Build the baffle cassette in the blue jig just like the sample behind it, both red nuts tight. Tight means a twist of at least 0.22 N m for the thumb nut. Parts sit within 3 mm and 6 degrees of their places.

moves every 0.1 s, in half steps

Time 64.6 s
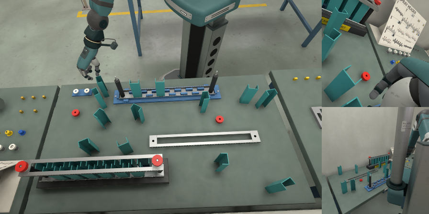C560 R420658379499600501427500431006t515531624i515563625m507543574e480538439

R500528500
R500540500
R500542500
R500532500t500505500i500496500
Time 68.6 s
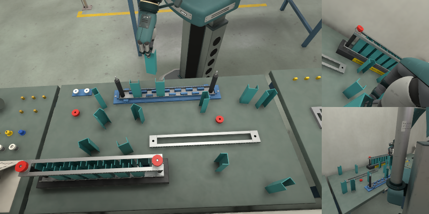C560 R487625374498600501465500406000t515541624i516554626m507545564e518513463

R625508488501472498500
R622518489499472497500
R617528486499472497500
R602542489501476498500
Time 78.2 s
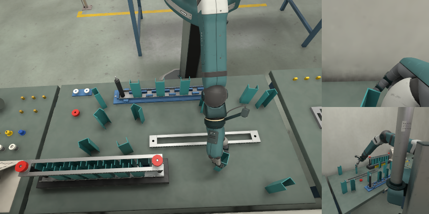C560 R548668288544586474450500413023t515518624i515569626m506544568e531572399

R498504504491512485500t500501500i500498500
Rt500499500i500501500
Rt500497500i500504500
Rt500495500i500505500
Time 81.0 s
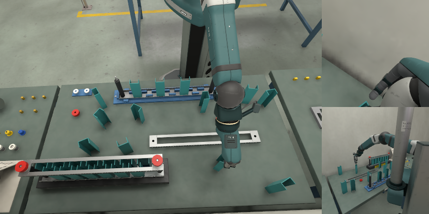C560 R549658287509600500497500400007t515531625i515562626m506544574e534575399

R507500499499468523500
R507500499499468523500
R507500499497468523500
R504500500495468522500
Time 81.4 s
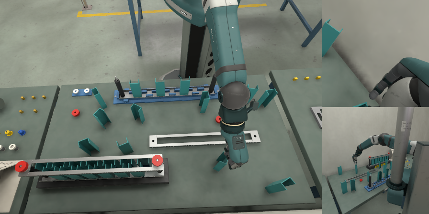C560 R550658287493600498521500402007t515530625i515562626m506544575e535577398

R504500500493470521500
R506500500492470523500
R506500502491468522500
R506500502489470521500
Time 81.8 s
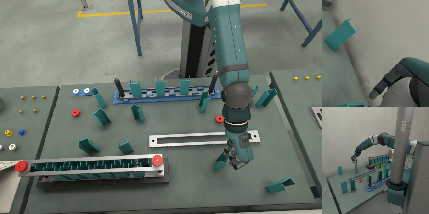C560 R550659286478597490542500409007t515530625i515562626m506544575e536576399

R506500502489470521500
R506502502486470522500
R503502503487474521500
R501500503490484513500
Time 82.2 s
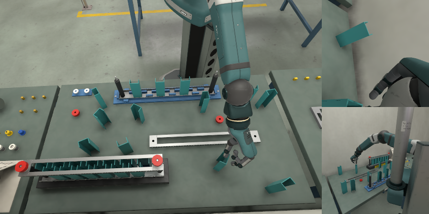C560 R551659286467591475560500420007t515530625i515562626m506544575e537572400

hold
hold
hold
R500518500
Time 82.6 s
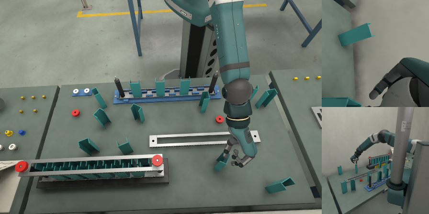C560 R551659286465590473562500421007t515530625i515562626m506544575e537572400

R500536500
R500546500
R500538500t500506500i500495500
R502524505
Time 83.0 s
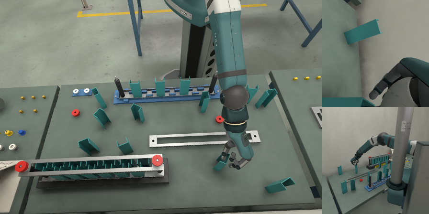C560 R551666286465590473562500421006t515531625i515562626m506544575e537577399

R503508508t500506500i501494500
R504500506500498500500t500506500i501494500
Rt500505500i501494500
Rt500506500i501494500
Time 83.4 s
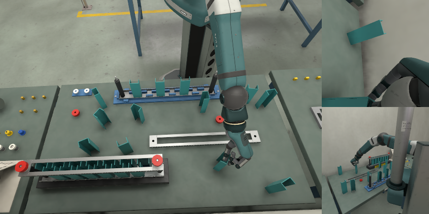C560 R551668287465590473562500422000t515538625i516555626m506544575e538577399

R499500502500500500500t500503499i500496499m500500499
Rt501504498i501495498m500500497
Rt500503498i500498499
R500500500501502498500t500502500i500501501m500500501
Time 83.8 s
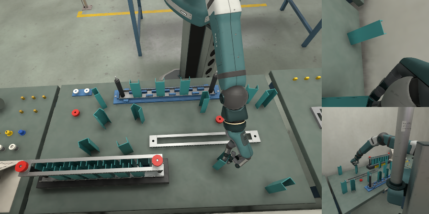C560 R551668287465590473562500422000t515537625i517551625m506544572e538576399

R498498499502504496500t500501500i500504501
R498498499507512490500t500498500i499506501
R497498497511522483500t500495500i499506500
R497498497513526479500t500493500i499508500
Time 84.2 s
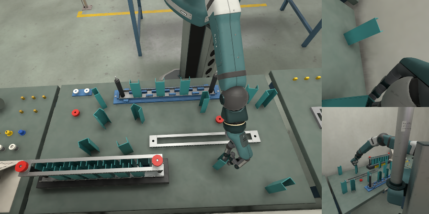C560 R551667287470593479555500417000t515536625i516557626m506544574e537578398

R497498497513528479500t500496499i499505499
R497496497511528479500
R497498497509528480500t501501499i500500499
R496500498509528480500
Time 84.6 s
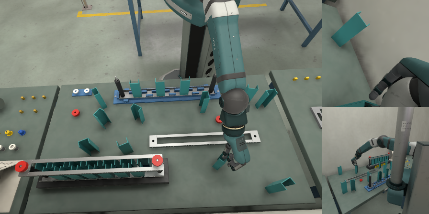C560 R551667287480598491540500408005t515532624i515561625m506544575e536582398

R496500498506526481500t500505500i500496500
R500498500503518488500t500504500
R501500503t500504500
Rt500504500i501495500
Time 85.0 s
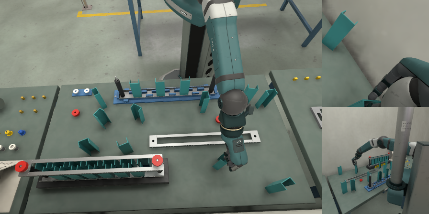C560 R551667287490599497525500403000t515536624i516557625m506544575e536583397

R501500503
R502500501500500500500t500504500i501495500
Rt500502499i500497499m500500499
R500500500t501502499m500500497
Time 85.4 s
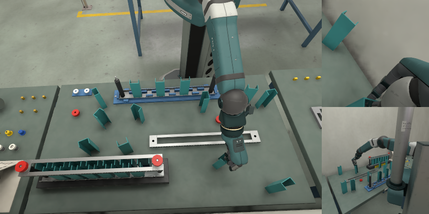C560 R552667287490599497525500403000t515539625i516555626m506544574e536582397

R499496502t501505498i501495498
R499474502t501505499m500500497
R500448500m500500497
R500420500i500496499m500500497
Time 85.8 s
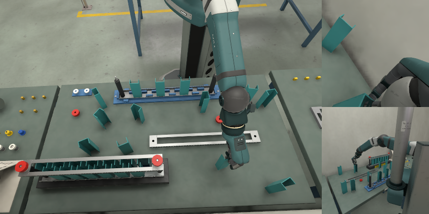C560 R552662287490599497525500403000t516539624i517553625m506544571e536579398

R499404502
R500394500
R500396500
R500418500
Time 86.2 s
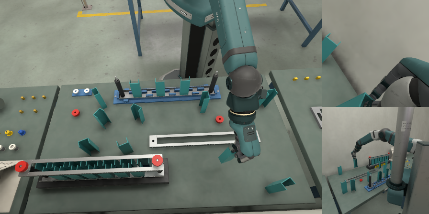C560 R552642287490599497525500403000t516539624i516553626m506544569e535568401

R498438499
R500468500
hold
R499500502
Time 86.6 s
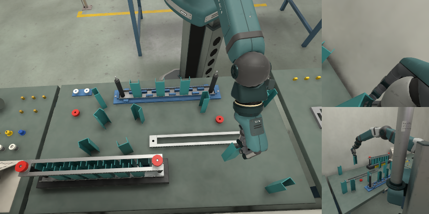C560 R552634287490599497525500403000t516539624i516553626m506544569e535565402

hold
hold
R489498521t500506498i501495498m500500499
R477498544500502500500t500507498i501493498m500500498
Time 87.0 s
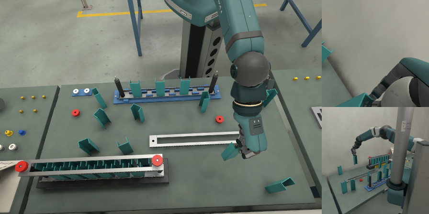C560 R551635288490599497525500403000t516540624i516553625m506544569e535563403

R461494571500504500500m500500497
R452494588500506500500t501507498m500500497
R448494597502508501500m500500497
R446496601502508501500
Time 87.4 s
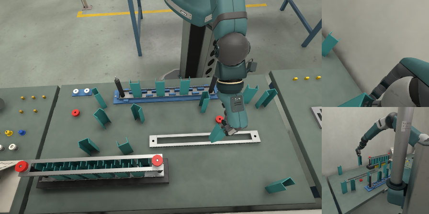C560 R542634305490599497522499402000t515540624i516553626m507544565e531544414

R444496602502508501500
R443494604502508501500
R443494604502510501500
R443496604502510501500
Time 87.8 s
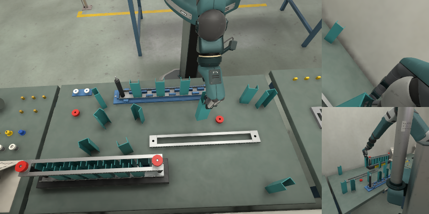C560 R531633326489599497516499401000t515540624i516553626m507544564e527530428

R442496601503510499500
R442496601504512500500
R442494601503512499500
R442494601502514501500
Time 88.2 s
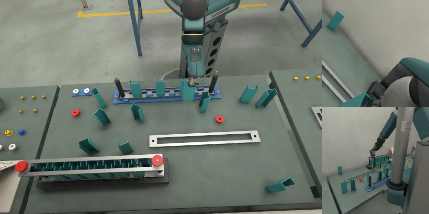C560 R520632347489599499507499400000t515540624i516553626m507544564e523520442

R443496600502514501500
R445498594502514501500
R455498576502512501500
R463502556502510501500
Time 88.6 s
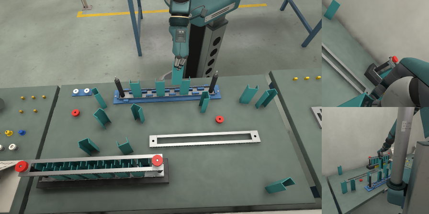C560 R510631366489599499498499400000t515540624i516553626m507544564e522515455

R475514533
R486528513502504501500
R494552504
R497570501
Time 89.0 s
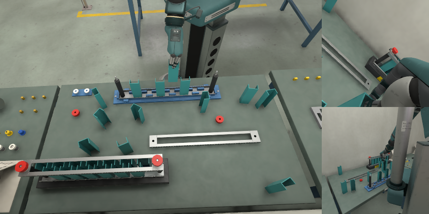C560 R507637371489599501495500400000t515540624i516553626m507544564e521516453

R497584501
R498586499
R500576500
R502556501
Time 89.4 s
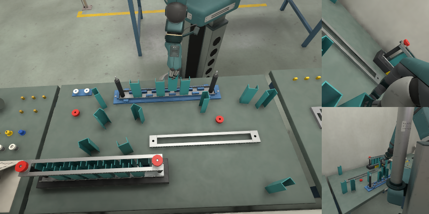C560 R506654371489599501495501400000t515540624i516553626m507544564e518523439

R502530501
hold
hold
hold
hold
